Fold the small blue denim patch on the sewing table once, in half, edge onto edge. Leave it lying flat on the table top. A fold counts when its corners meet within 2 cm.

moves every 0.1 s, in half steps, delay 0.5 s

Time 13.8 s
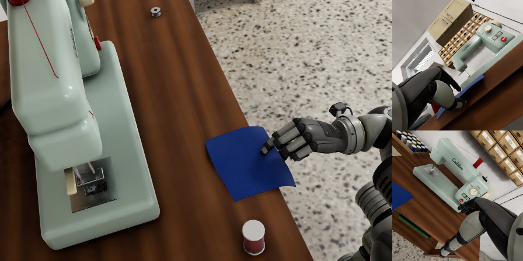C551 R501604420500600500404500472081t513490603i518589604m503590605r489590602l476588586e588545468 L512660363414543473541590512007t513475605i513448606m505463562r492466556l482467550e582659301

L500494502t500494500i501507498
L500498502t500493499i500503499
Lt501491497i501507497m500500499r500500499l500500499
Lt501488496i502511496m500500497r500500497l501500498
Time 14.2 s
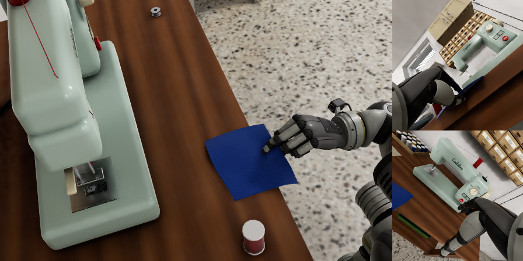C551 R500604420500600500404500472081t513490603i518589604m503590605r489590602l476588586e588545469 L513659364414543471541590513000t513469605i514454606m505463562r492466556l482467550e583659303

hold
Lt501486496m500500497l501500498
Li501510496m500500497r500500498l500500498
Li500510496r500500498l500500498
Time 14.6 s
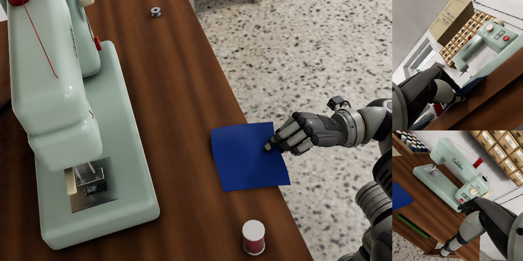C551 R501604420500600500404500472081t513490603i518589604m503590605r489590602l476588586e588545469 L513658364415543470541590514000t512468606i514456606m505463562r492466556l482467550e582659303

Lm500500497r500500498l500500498
Lt501486496i500510496r500500498
Lm500500498r500500498l500499498
L500498500500500498500m500500498r500499498
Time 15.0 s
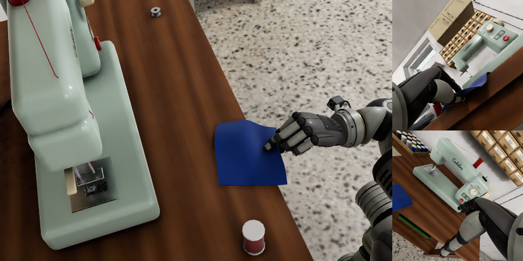C551 R501604420500600500404500472081t513490603i518589604m503590605r489590602l476588586e588545469 L513658364415543470541590514000t513469606i516458605m505463559r492466553l483467548e582659303

L498490500503500492500
L496482498507500482500l500499499
L492476497512498473500r500499499
L490470495512498467500e491496507
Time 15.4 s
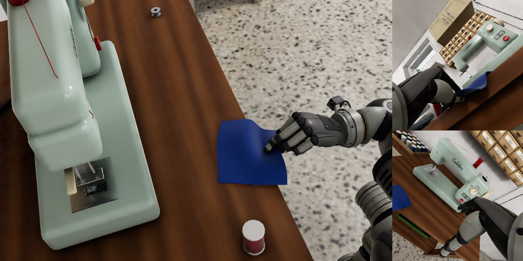C551 R501604420500600500404500472081t513490603i518589604m503590605r489590602l476588586e588545469 L513658364415543470541590514000t511469606i514459605m505463556r492466551l482467546e582659303

L488470495513500465500e470486502
L486472495513500465500e452476499
L486474495515500465500e446470498
L484476495515500463500e446466498
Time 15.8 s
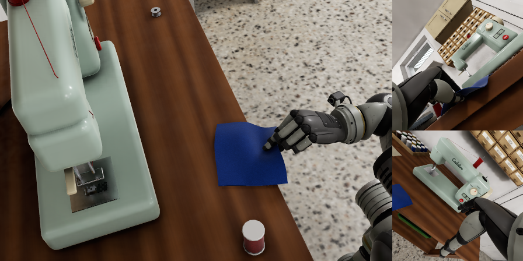C551 R501604420500600500404500472081t513490603i518589604m503590605r489590602l476588586e588545469 L512655364419551472549586517000t511469606i514459605m505463554r492465549l482466544e583659304

L482478495513500463500e446464498
L480482493513500463500e448462496
L480486493513500463500e450462494
L478488492513500463500e452460493
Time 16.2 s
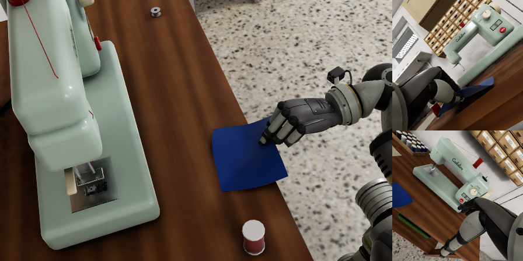C551 R500604420500600500404500472081t513490603i518589604m503590605r489590602l476588586e588545468 L510650363435573477569569524000t511468606i514459605m505463554r492465548l482465544e574654304

L476490492513500465500e457460491
L477494490513500465500e461460489
L477498490515500463500e463460487
L477502490515500463500e465460485
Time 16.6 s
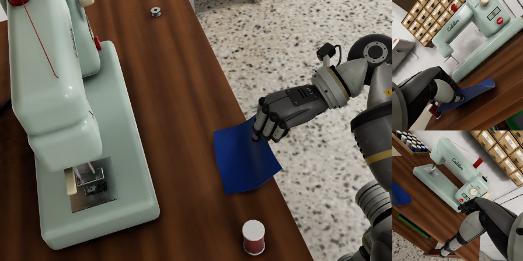C551 R500604420500600500404500472081t513490603i518589604m503590605r489590602l476588586e588545468 L507647362458589485584545530000t511468606i514459605m505463554r492465548l482465544e563647303

L474506492513500463500e469460486
L474508492513500463500e471460486
L477510490515500463500e473460484
L475516490515500465500e475460482
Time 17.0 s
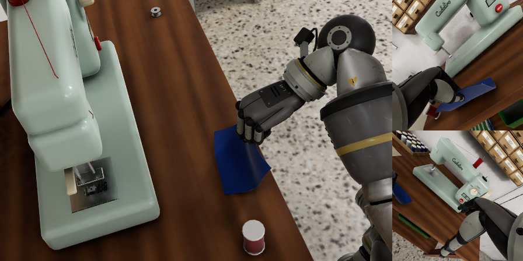C551 R501604420500600500404500472081t513490603i518589604m503590605r489590602l476588586e588545468 L503645361483598494593518532000t511468606i514459605m505463554r492465548l482465544e555638301

L475520490513500465500e475460486
L476524492513500465500e479462490
L478528492512500467500e482468495
L480526493512500473500e488474499
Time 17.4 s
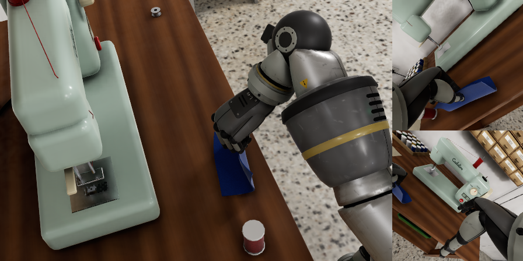C551 R501604420500600500404500472081t513490603i518589604m503590605r489590602l476588586e588545468 L499647359510599503594489533000t511468606i514459605m505463554r492465548l482465544e548629298

L484520493507500484500e492482499
L490510495e494488498
L496506498
L498502500500500500500
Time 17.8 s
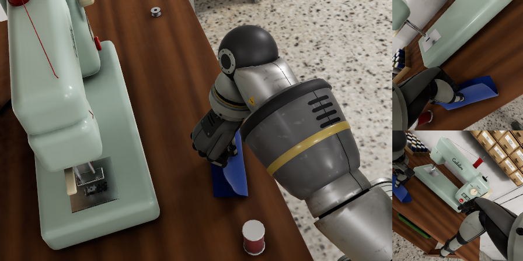C551 R500604420500600500404500472081t513490603i518589604m503590605r489590602l476588586e588545468 L494651358536593512587462531000t510468606i514459605m505463554r492465548l482465544e543621296

hold
hold
hold
L500498500
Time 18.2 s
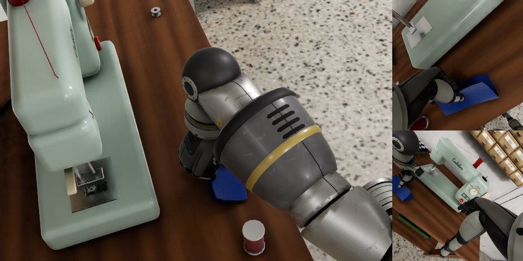C551 R501604420500600500404500472081t513490603i518589604m503590605r489590602l476588586e588545469 L492654357545588516583452529000t510468606i514459605m505463554r492465548l482465544e542619296

Lt502494498i500502499m500500502r500500501l500500501e494490494
L500496500t502506499i499490501m500500505r500501504l501502503
L498496498t502513499i498482501m500500505r500501506l500501504e493484491
L496494498500500502500t503512499i498478501m500500505r500501505e493482491
L490490495498500506500i499487498m500500504r500500504l500500502e493478491
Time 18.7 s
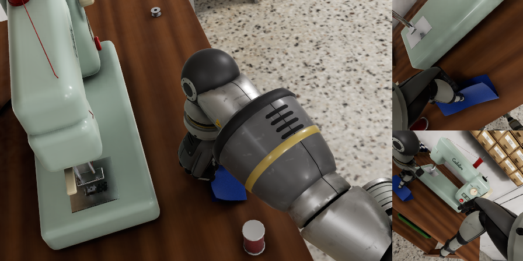C551 R501604420500600500404500472081t513490603i518589604m503590605r489590602l476588586e588545469 L491655357545588516583452529000t510468606i514459605m505463554r492465548l482465544e542619296

L486486497495500510500i500495499m500500502l500501503e491472491
L482478497493500516500t500501500m500500502e487464489
L486472501492500522500i500501500e487458485
L491468507490500527500e489456487
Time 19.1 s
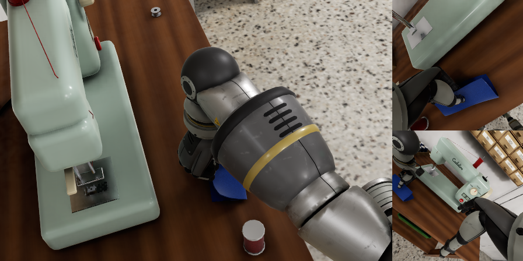C551 R501604420500600500404500472081t513490603i518589604m503590605r489590602l476588586e588545468 L491654357545588516583453529007t512475605i513449607m505463559r492466553l482467547e541615294

L501470518490500529500e488456493
L508476527490500529500e490458503
L517486541490500529500e492474522
L524496552490500527500e495490538
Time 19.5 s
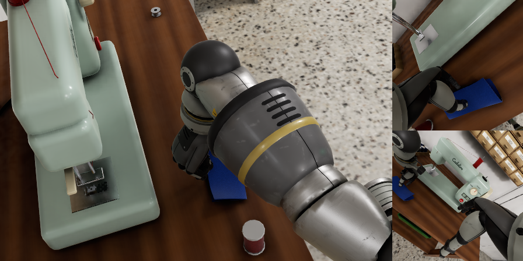C551 R500604420500600500404500472081t513490603i518589604m503590605r489590602l476588586e588545468 L488650356536592512587462531018t513481605i513440605m505463562r492466556l482468550e538608292

L524504550492500522500
L515504537495500516500
L509504521495500508500
L505502508
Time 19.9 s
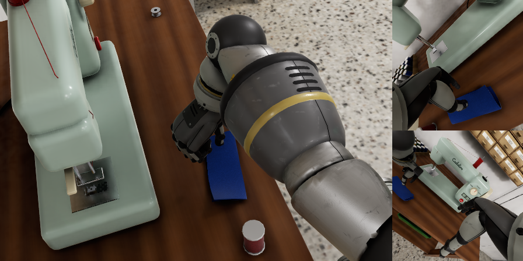C551 R500604420500600500404500472081t513490603i518589604m503590605r489590602l476588586e588545469 L488645360515599505593484533017t513481605i513440605m505463562r492466556l482468550e536600293

L502500502
hold
hold
L500506502500506502500
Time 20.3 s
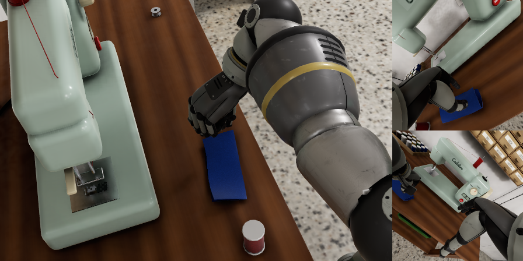C551 R500604420500600500404500472081t513490603i518589604m503590605r489590602l476588586e588545468 L492645369501600500594499533017t513481605i513440605m505463562r492466556l482468550e536600300

L498514502500514502500
L498526502502522500500
L496536504502526500500
L498542504500520500500
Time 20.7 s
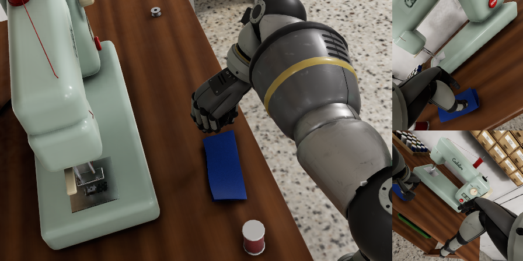C551 R501604420500600500404500472081t513490603i518589604m503590605r489590602l476588586e588545469 L492645370500600500594500533017t513481605i513440605m505463562r492466556l482468550e536600300

L500540502500510500500e510540497
L500530500
L500518498
hold
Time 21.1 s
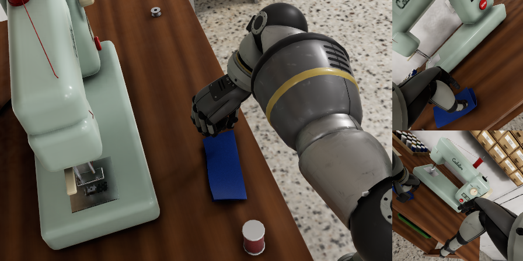C551 R501604420500600500404500472081t513490603i518589604m503590605r489590602l476588586e588545469 L491650370500600500598500519017t513481605i513440605m505463562r492466556l482468550e536603297

L500502498
L498488498
L500470494
L506460470
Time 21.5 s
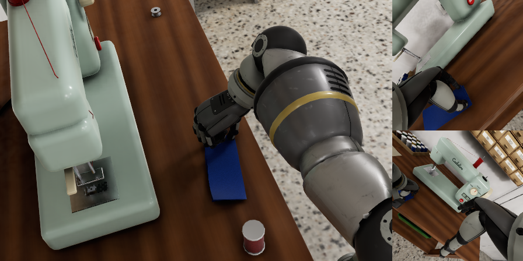C551 R501604420500600500404500472081t513490603i518589604m503590605r489590602l476588586e588545468 L491656371500600500599500515017t513482605i513441605m505463562r492466556l482468550e538608297

L510462445
L511476425
L512494419e514492419
L514510419
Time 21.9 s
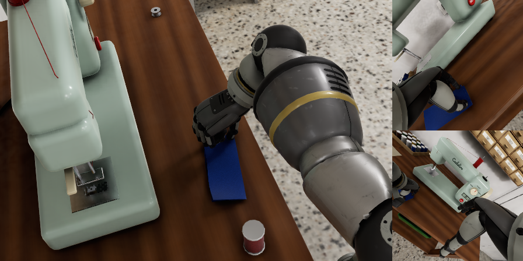C551 R500604420500600500404500472081t513490603i518589604m503590605r489590602l476588586e588545468 L491653370500600500599500515017t513481605i513440605m505463563r492466556l482468550e538607296

L511522427
L507536452
L503540480
L502530496
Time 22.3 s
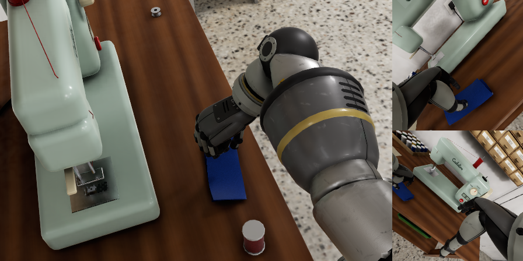C551 R500604420500600500404500472081t513490603i518589604m503590605r489590602l476588586e588545468 L494648356499600500599500515017t513481605i513440605m505463563r492466556l482468550e539605282

L500516498
L500508500
hold
hold
